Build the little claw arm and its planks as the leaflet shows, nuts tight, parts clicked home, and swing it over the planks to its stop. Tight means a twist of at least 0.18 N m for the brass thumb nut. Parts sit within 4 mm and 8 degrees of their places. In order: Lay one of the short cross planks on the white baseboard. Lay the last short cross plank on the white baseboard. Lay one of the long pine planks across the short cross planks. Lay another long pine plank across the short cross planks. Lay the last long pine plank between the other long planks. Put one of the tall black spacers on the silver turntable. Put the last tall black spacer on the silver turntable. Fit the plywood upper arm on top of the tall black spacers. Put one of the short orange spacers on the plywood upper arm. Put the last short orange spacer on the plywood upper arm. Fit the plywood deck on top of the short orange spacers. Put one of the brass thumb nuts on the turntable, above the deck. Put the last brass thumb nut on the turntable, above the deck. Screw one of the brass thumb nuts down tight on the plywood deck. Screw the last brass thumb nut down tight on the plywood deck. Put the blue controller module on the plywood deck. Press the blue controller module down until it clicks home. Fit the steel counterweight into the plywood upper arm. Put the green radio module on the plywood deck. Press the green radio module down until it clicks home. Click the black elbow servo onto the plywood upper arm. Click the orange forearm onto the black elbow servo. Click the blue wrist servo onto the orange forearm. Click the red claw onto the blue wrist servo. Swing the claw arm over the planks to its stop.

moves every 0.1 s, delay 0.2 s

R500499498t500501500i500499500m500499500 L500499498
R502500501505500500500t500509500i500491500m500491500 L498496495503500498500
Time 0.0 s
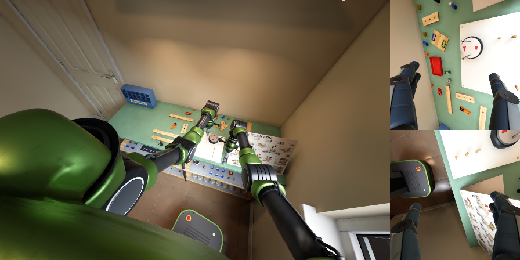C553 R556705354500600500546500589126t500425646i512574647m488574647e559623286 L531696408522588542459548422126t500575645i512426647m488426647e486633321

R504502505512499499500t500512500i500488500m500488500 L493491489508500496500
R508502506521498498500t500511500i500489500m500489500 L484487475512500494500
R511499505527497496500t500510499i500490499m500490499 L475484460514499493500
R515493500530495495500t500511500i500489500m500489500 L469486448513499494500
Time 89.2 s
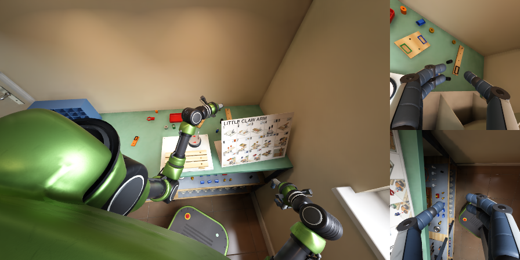C553 R597668283513597522521519404041t500470645i512528647m488529647e539655198 L532633394534566567579441518033t500526645i512475646m488475646e469654290

L533491557496492490500
L535506553490494495500
L535519546485496500500
L531529534481499505500
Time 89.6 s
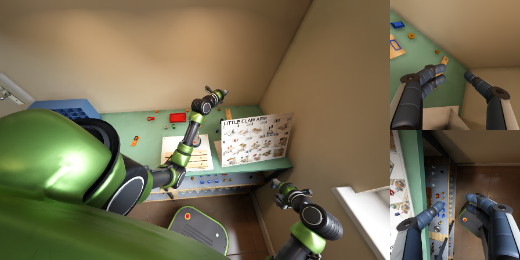C553 R596668283513597522521519404041t500470645i512528647m488529647e539655198 L542628414535562570567431527033t500526645i512475646m488475646e477646305

L524533523479500508500
L517535512478501510500
L511534504478501511500
L507531498479502512500
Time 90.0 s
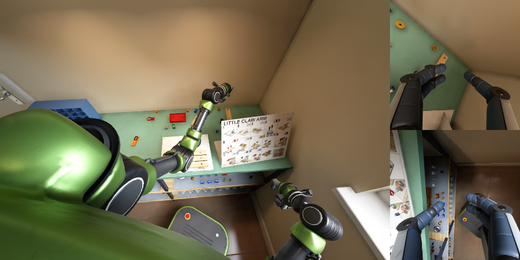C553 R596668283513597522521519404041t500470645i512528647m488529647e538655198 L552638426531578555569442543033t500526645i512475646m488475646e485636318

L503529493479502512500
L500526489479502512500
L497525486479501512500
L494521484479501513500
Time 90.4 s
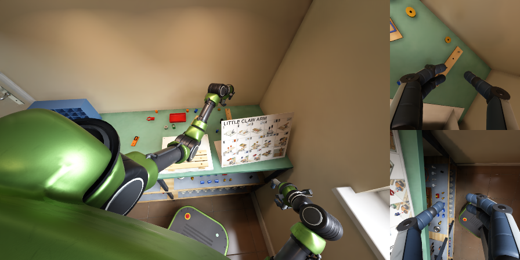C553 R596668283513597522521519404041t500470645i512528647m488529647e538655198 L555650425520592533577465553033t500526645i512475646m488475646e490628325

L493521483480502513500
L492526484483502511500
L493534485488502508500
L494538490493501505500
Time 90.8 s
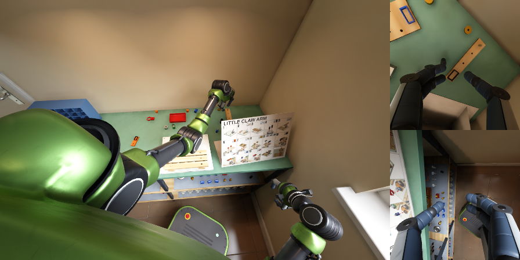C553 R596668283513597522521519404041t500470645i512528647m488529647e538655198 L553657420507599512581487557033t500526645i512475646m488475646e493622330

L497536494
L498525498
hold
hold
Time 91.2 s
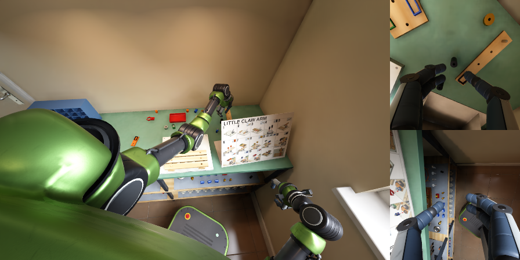C553 R596668283513597522521519404041t500470645i512528647m488529647e538655198 L551670416500600500582500557033t500526645i512475646m488475646e494620331

hold
hold
L501509499
L501519498500500499500
L501524498
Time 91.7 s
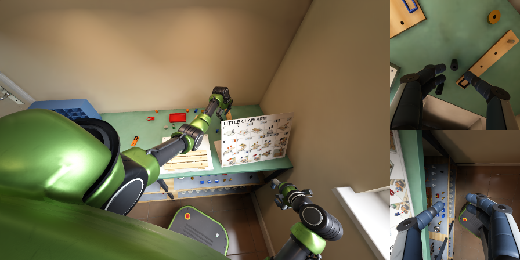C553 R596668283513597522521519404041t500470645i512528647m488529647e538655198 L551673416500600500582500557033t500526645i512475646m488475646e494620331

L500522498
L500517499
L500513499
L500507499
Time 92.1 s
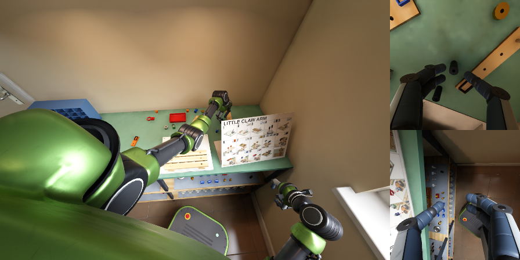C553 R596668283513597522521519404041t500470645i512528647m488529647e538655198 L552680416500600500582500557033t500526645i512475646m488475646e494620330

hold
hold
Lt500496500i500504500m500504500
Lt500495500
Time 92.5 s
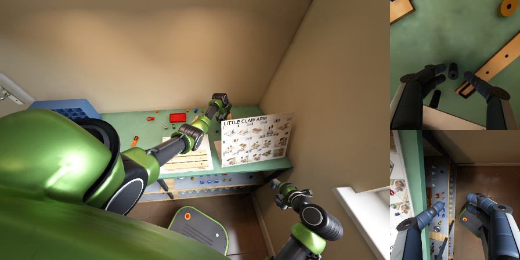C553 R596668283513597522521519404041t500470645i512528647m488529647e538655198 L552683416500600500582500557033t500526645i512475646m488475646e494620331

Lt500495500i500504500m500504500
Lt500495500i500504500m500504500
Lt500495500i500504500m500504500
Lt500495500i500504500m500504500
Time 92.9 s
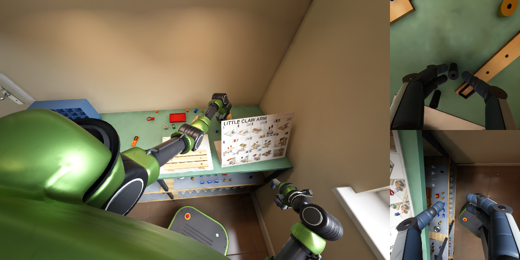C553 R596668283513597522521519404041t500470645i512528647m488529647e538655198 L552683416500600500582500557024t500520645i512479646m488479646e494620331

Lt500495500i500504500m500504500
Lt500495500i500504500m500504500
Lt500495500i500504500m500504500
Lt500500499i500500501m500505500
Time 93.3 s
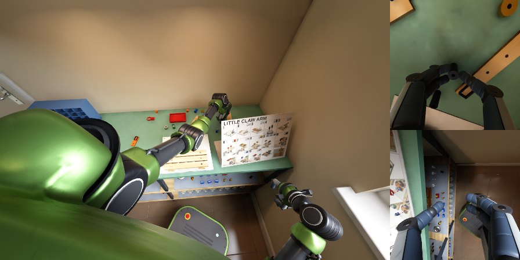C553 R596668283513597522521519404041t500470645i512528647m488529647e538655198 L552683416500600500582500557013t500514646i512484647m488484647e494620330

Lt500497498i500502499m500501499
Lt500494497i500504498m500503498
Lt500494498
Lt500496499i500502499m500502499
Li500503499
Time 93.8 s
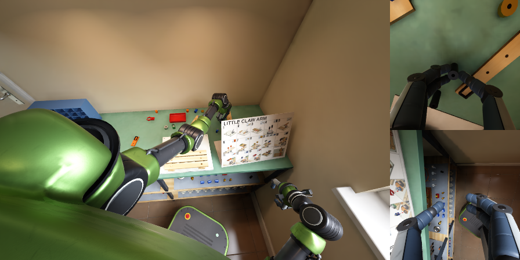C553 R596668283513597522521519404041t500470645i512528647m488529647e538655198 L552683416500600500582500557012t500514645i512484646m488485646e494620331

hold
Lt500497499
hold
L499498499
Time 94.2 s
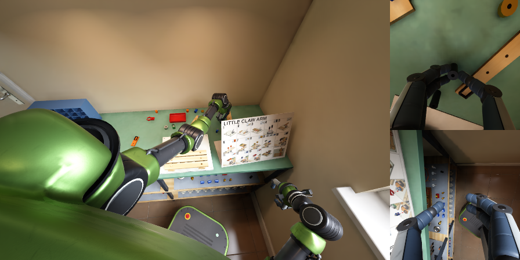C553 R596668283513597522521519404041t500470645i512528647m488529647e538655198 L552683416500600500582500557012t500513645i512484646m488485646e494620331

L496489496m500503499
L492480492i500504499
L483475483
L475476475t500496499
L469480469m500504499
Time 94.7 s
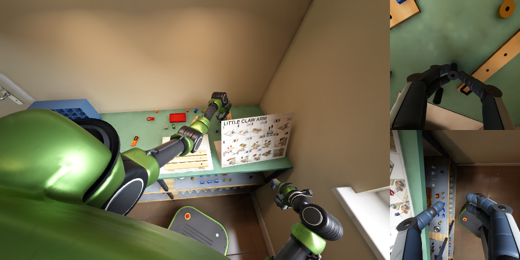C553 R596668283513597522521519404041t500470645i512528647m488529647e538655198 L549678413501600500582499557012t500513645i512484646m488485646e492625328

L468482467
L471486471
L477490476m500503499
L485494485
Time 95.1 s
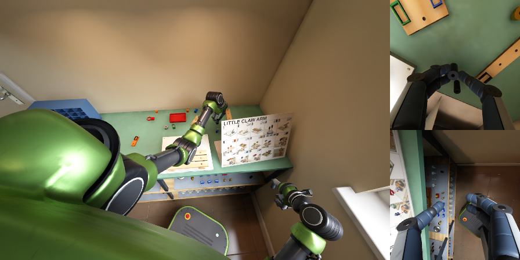C553 R596668283513597522521519404041t500470645i512528647m488529647e539655198 L539672403501600501582499557012t500513645i512484646m488485646e485636318

hold
hold
hold
L500500499499500500500
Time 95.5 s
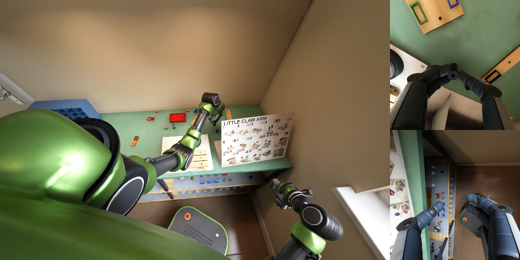C553 R596668283513597522521519404041t500470645i512528647m488529647e539655198 L536671400501600500582499557012t500513645i512484646m488485646e483639316

hold
hold
L500498499
R500495499e501496501 L500494499e501495501
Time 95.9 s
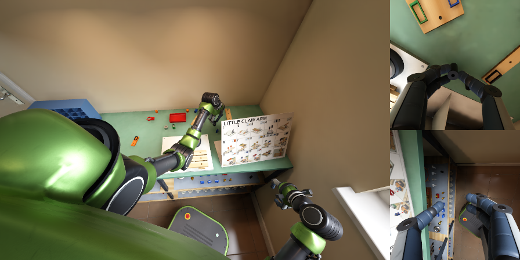C553 R596668283513597522521519404041t500470645i512528647m488529647e539655198 L536671400501600500582500557012t500513645i512484646m488485646e483639316

R500487499e501488501 L500486499e501487500
R500477499e502480501 L499477500e501479501
R499470499e503476503 L499469500e501474501
R499469499e503475502 L499469499e501473501
R499470499e503475502 L500470499e501473501
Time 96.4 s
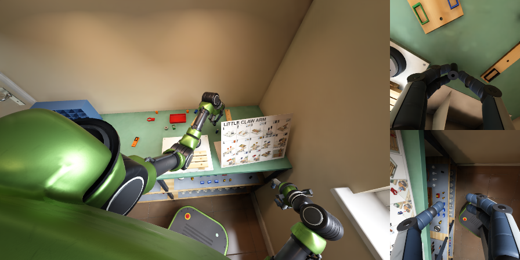C553 R596667283513597522521519404041t500470645i512528647m488529647e539654198 L536670400501600500582500557012t500513645i512484646m488485646e483637316

R500474499e501475501 L500474499e501474500
R500475499e501475501 L500474499e501474500
R500479499e499474499 L500478499e500475499
R499485499e498478498 L499485499e500480499
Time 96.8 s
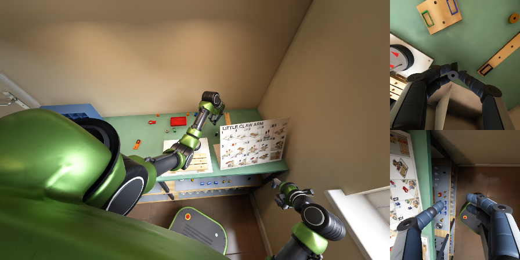C553 R596666283513597522521519404041t500470645i512528647m488529647e539655198 L536669400501600500582500557012t500513645i512484646m488485646e483638316

R499493499 L499493499
hold
hold
hold
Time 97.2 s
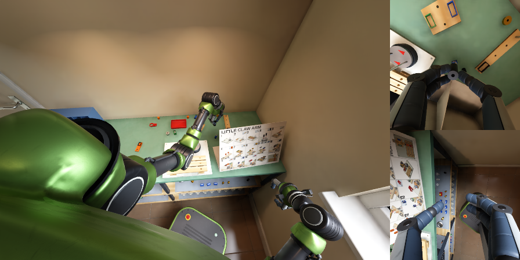C553 R596668283513597522521519404041t500470645i512528647m488529647e539655198 L536671400501600500582500557012t500513645i512484646m488485646e483639316

hold
L490495489
L480491479
L468488468500500501500
L462485462
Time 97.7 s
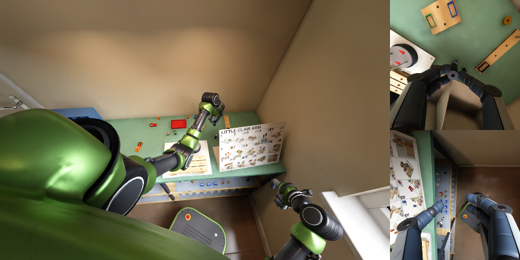C553 R596668283513597522521519404041t500470645i512528647m488529647e538655198 L534670398501600500582500557012t500513645i512484646m488485646e481641313

L459485459
L458484458i500505498
L458485458499500501500
L459487459
